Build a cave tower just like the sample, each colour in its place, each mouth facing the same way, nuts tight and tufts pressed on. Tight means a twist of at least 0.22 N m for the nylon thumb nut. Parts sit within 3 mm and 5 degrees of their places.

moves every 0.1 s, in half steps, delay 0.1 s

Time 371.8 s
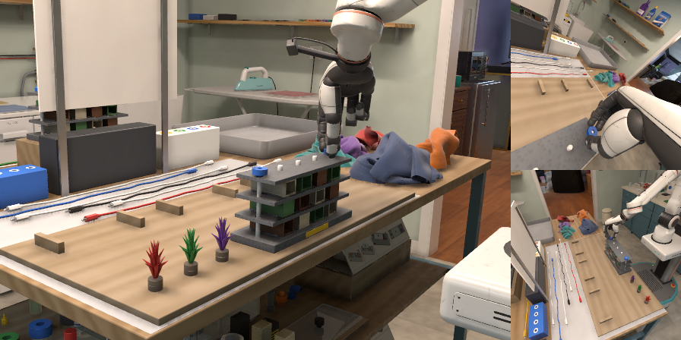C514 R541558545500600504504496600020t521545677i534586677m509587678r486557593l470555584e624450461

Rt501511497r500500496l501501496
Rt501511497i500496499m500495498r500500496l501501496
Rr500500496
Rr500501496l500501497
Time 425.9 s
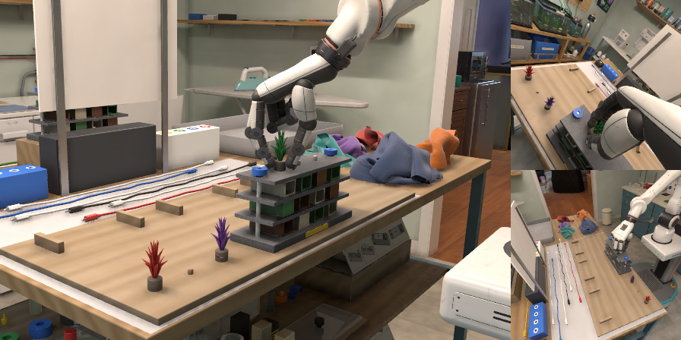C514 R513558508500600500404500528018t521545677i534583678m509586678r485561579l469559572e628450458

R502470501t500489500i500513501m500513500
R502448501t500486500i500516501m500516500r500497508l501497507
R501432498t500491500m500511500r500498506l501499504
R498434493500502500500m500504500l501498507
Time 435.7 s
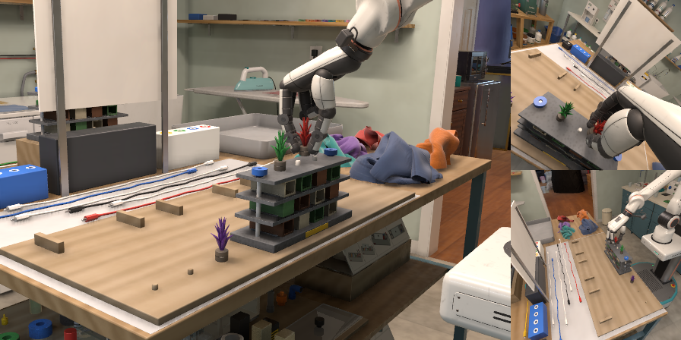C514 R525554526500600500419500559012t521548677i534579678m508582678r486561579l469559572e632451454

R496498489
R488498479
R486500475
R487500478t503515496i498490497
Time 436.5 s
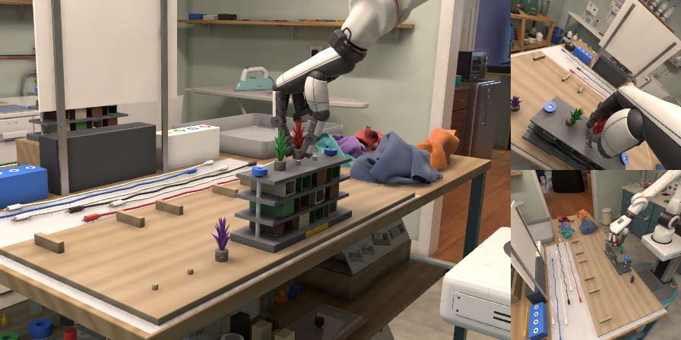C514 R522555521500600501419500559011t521548677i534579678m508582678r486561579l469559572e633451455

R502510501
R503512500
Rt503514496
hold
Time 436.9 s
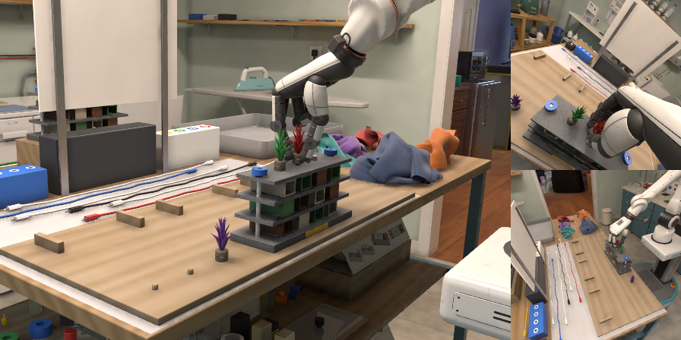C514 R522558521500600500419500559012t521548677i534579679m509582678r486561579l469559572e632451456

hold
hold
R500504500
R500510500
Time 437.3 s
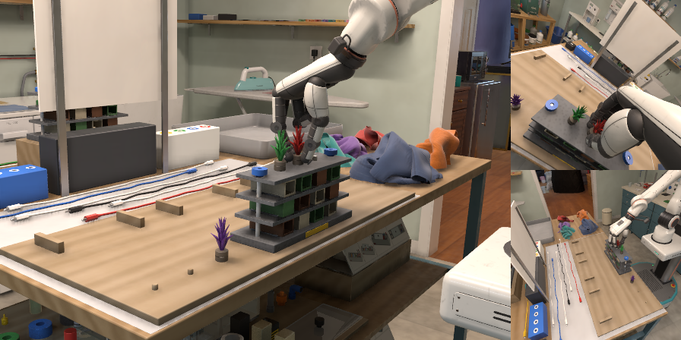C514 R522558521500600500419500559012t521548677i534579679m509582678r486561579l469559572e632451456

R502510501
R502510501t502516496m500495498
R500512500t503518494i498490496m500494497
Rt503519494
hold
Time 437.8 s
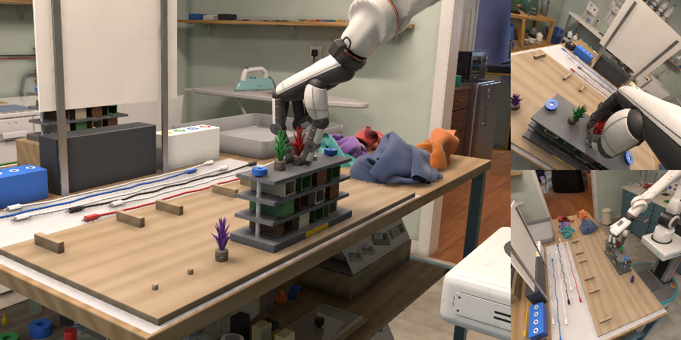C514 R522558521499600500419499559011t521547677i534578678m509581677r486561579l469559572e631451456

hold
R501502498
R501496498
R500496500
R500496500
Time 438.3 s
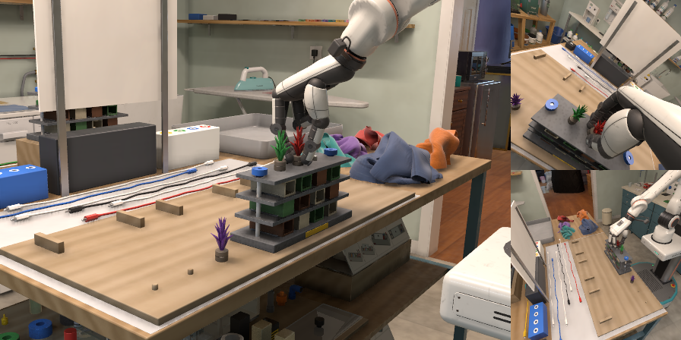C514 R522558521500600500419500559011t521547677i534578678m509582677r486561579l469559572e632451456

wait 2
Rt501510497i499495498m500497499
R500498500t500501500i500500501m500499500
Rt500499500i500501500m500501500
Rt500499500i500501500m500502500
R501496498t500499499i500502499m500503499
R503488500t500498500i500503500m500503500
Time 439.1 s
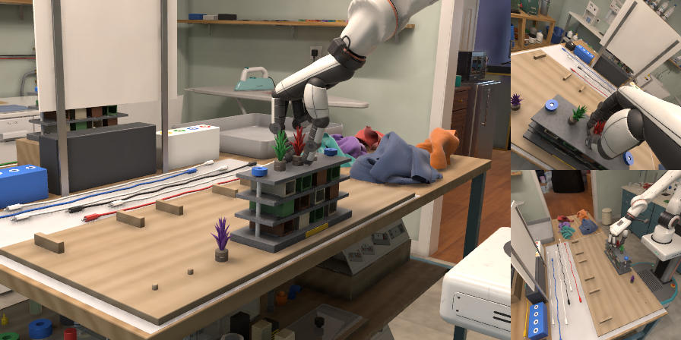C514 R522558520500600500419500559016t520545677i534580678m509584678r486561579l469559572e632451456

R502466501t501493500i500512500m500508500r500498505l501498504
R502446501t501488500i499516500m500513501l500498504
R500432497t501487500i500517500m500515501r500496506l501497508
R494432491t500493500i500511500m500509500r500499507l500499505
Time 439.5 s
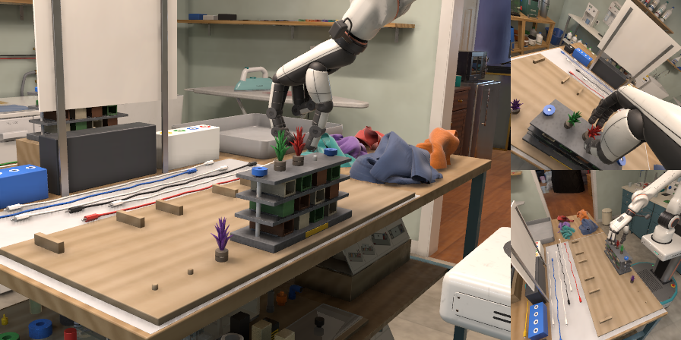C514 R522547520499600500419499559043t521533677i534597678m509598678r486558585l469557578e636452454

R482458474498498499500r500499506l500500504
R468492459m500501500r500501505l501500502
R451518439498496499500r500500503l501499503
R441532424500496500500r500500503l501500502
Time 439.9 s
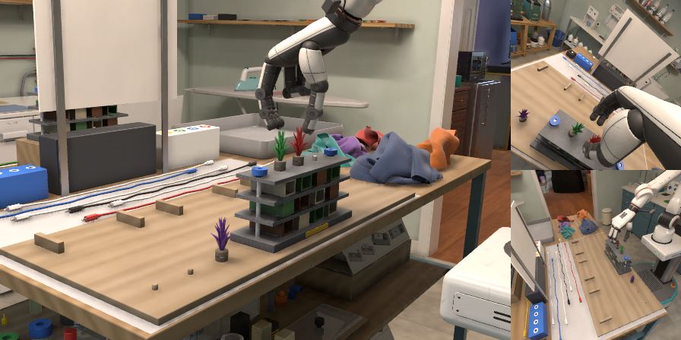C514 R515543512500600500419500558050t521531677i534602678m509602678r486557592l470556583e635451456

R439544420500496500500l501500502
R439550420499494502500
R441554424
R443558426499496502500
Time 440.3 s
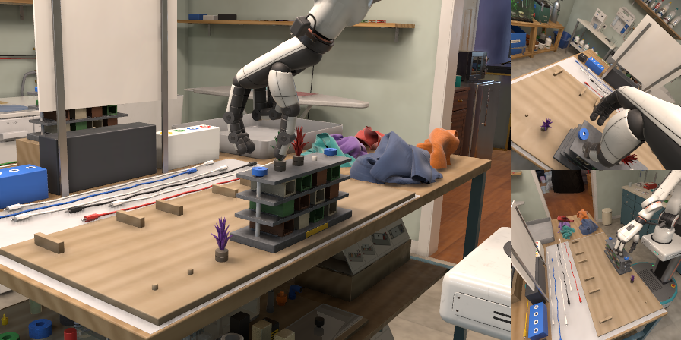C514 R502554495501600501417500556050t521531677i534602678m509602678r486557594l470556584e625450462

R446566428499496502500
R451570434498496503500
R459566445498496503500
R468552459
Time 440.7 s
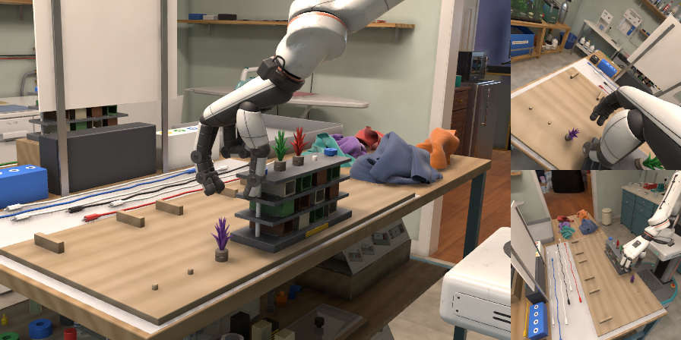C514 R491568480501600501415500553050t521531677i534602678m509602678r486557594l470556584e609451463

R484530478
R498508493
hold
hold
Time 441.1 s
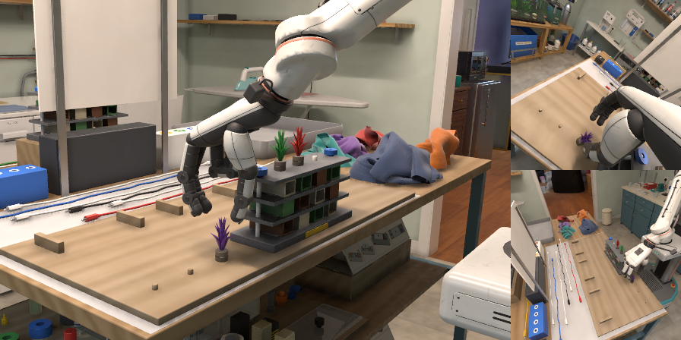C514 R488572477500600500415500553050t521531677i534602678m509602678r486557594l470556584e605452463

hold
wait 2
R503498502
hold
hold
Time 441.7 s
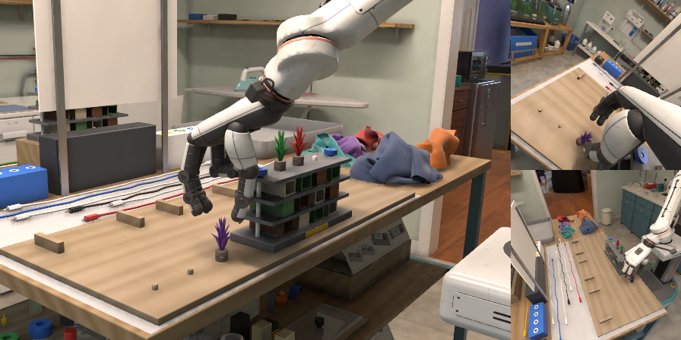C514 R488572477500600500415500553050t521531677i534602678m509602678r486557594l470556584e606452463

hold
R506514502
R510532503
R509548502
R504554501
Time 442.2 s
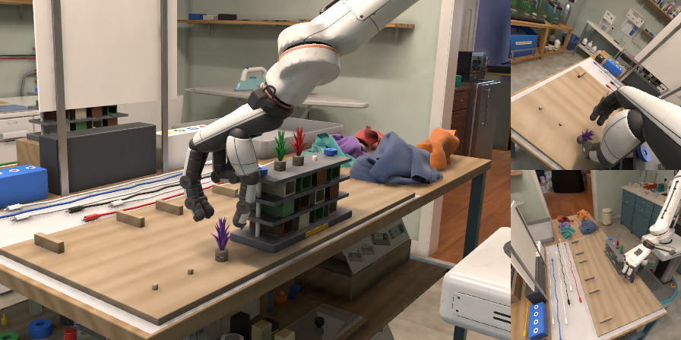C514 R489577477500600500415500553050t521531677i534602678m509602678r486557594l470556584e603452463

R504554501
R504546501
R502530501
R502514501
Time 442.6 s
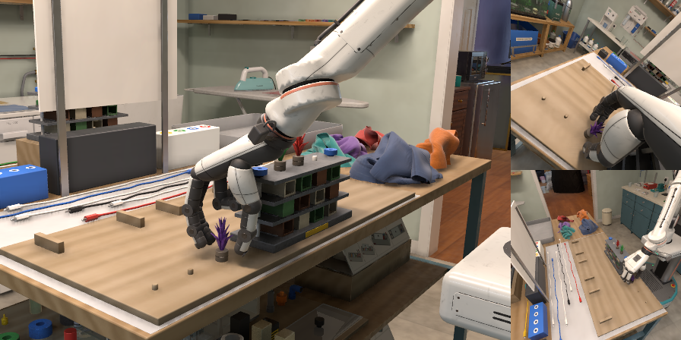C514 R490588477500600500415500553050t521531677i534602678m509602678r486557594l470556584e596454463

R502504501
hold
R503498500
Rt500504500i500496500m500497500
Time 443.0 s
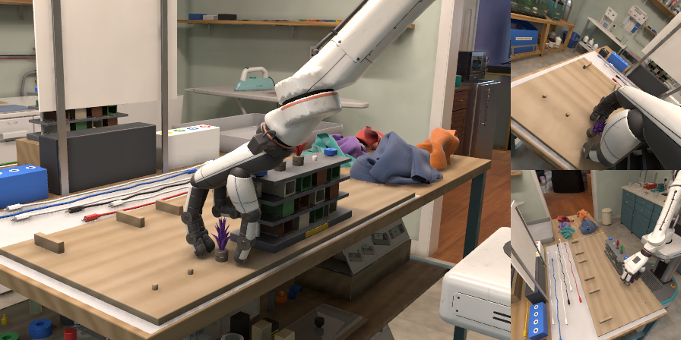C514 R490590477500600500415500553050t521531677i534602678m509602678r486557594l470556584e595454463

Rt500506500i500494500m500494500
Ri500494500
Rt500505500i500494500m500494500
Rt500504500i500494500m500494500
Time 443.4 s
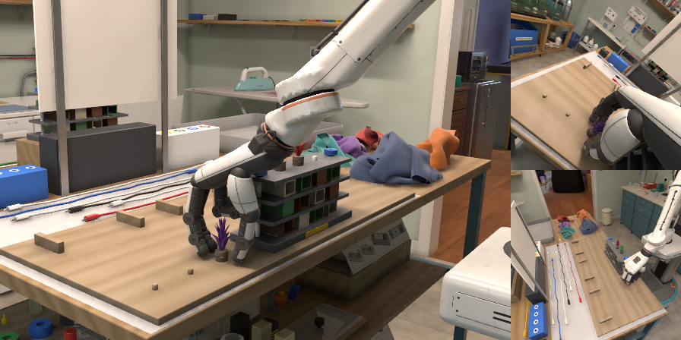C514 R490590477500600500415500553038t521536677i534596678m509596678r486557594l470556584e595454463

Rt500504500i500494500m500494500
Rt500505500i500494500m500494500
Rt500505500i500494500m500494500
Rt500505500i500494500m500494500
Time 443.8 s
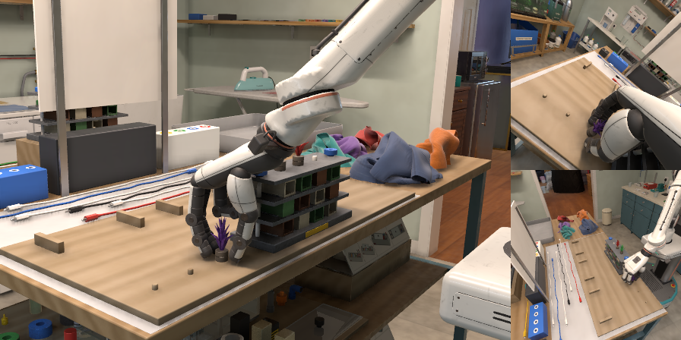C514 R490590477500600500415500553025t522542677i534588678m509588678r486557594l470556584e595454463

Rt500505500i500494500m500494500
Rt500505500i500494500m500494500
Rt500501499i500498499m500499499
Rt500507498i499496498m500497498r500500499l500500499
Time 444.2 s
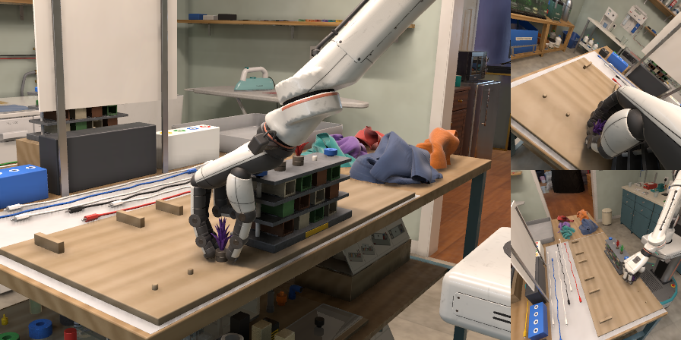C514 R490590477500600500415500553014t522546677i534582679m509582679r486557594l470556584e595454463

Rt501514496i498494498m500495497r500500496l500500496
Rt502519494i498492497m500493496l501500496
Rt502517495i498491497r500500496l501501496
Rt501517495i498490497m499492497r500500496l501501496
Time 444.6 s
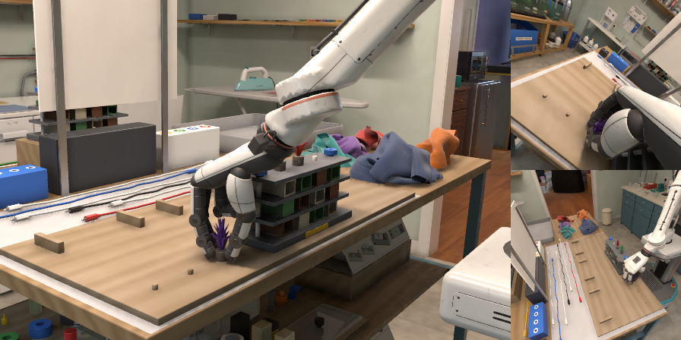C514 R490590477500600500415500553012t522549676i534582678m509581677r486557590l470556581e595454463

Rt501516495r500500496
Rr500501496l500501497
Rr500501496l500501497
R502494501
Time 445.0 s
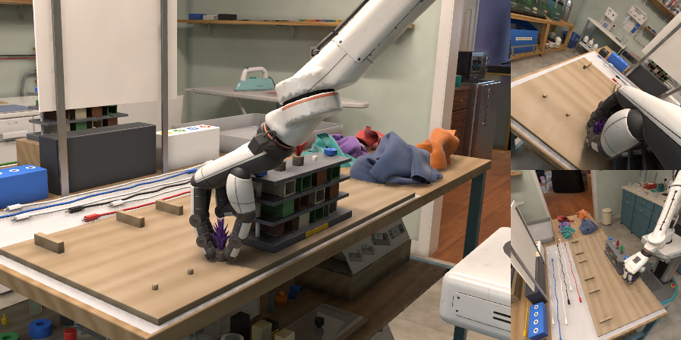C514 R490590477500600500415500553011t522549676i534582678m508581678r486557585l470557576e595454463

R502472504r500501496l500501497
R502444507
R502420514
R501408526m500493497r499502499l500501499
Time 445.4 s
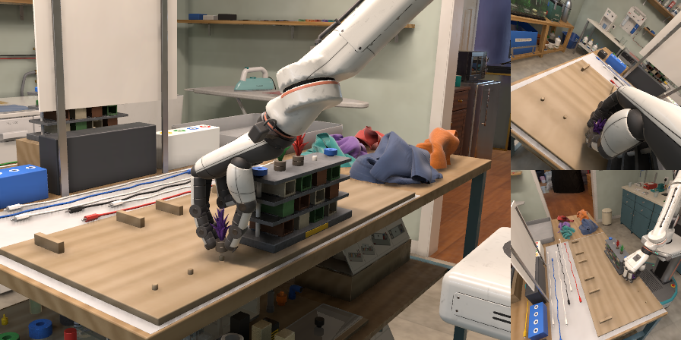C514 R490582478500600500415500553011t522549676i534582678m508581678r486558581l469559573e603452463

R499414549
R499424572
R503432584498498499500r500502499
R509436589
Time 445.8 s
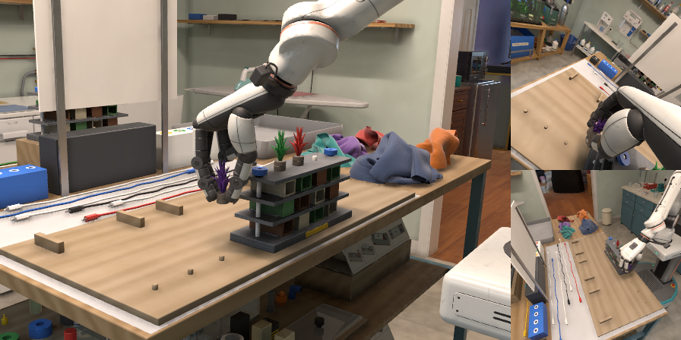C514 R489564490500600500415500553011t522549676i534582678m508581678r486560580l469560572e611451464

R520448591
R530460597
R542468595503500500500
R552470591
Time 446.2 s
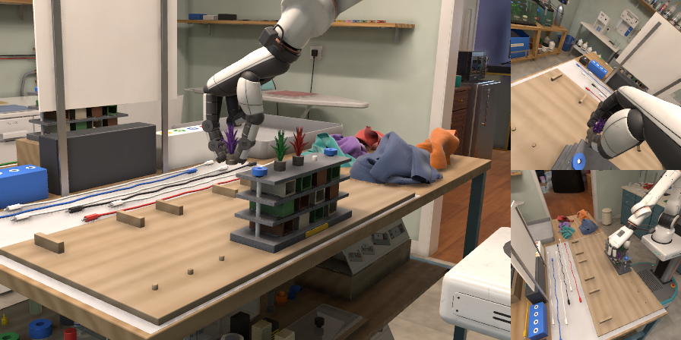C514 R494554511500600499415500552011t522549676i534582678m508581678r486561579l469560572e615450465

R564470582
R574472575
R584484565
R590498554
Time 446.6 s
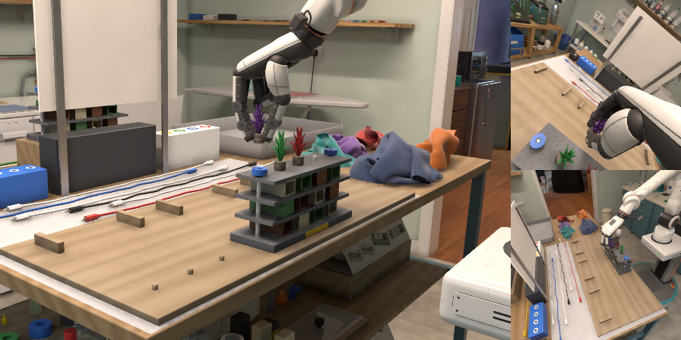C514 R508548528499600499415499552011t522549676i534581678m508581678r486561579l469560572e622450462

R596516546
R593528536
R575530526
R554524515
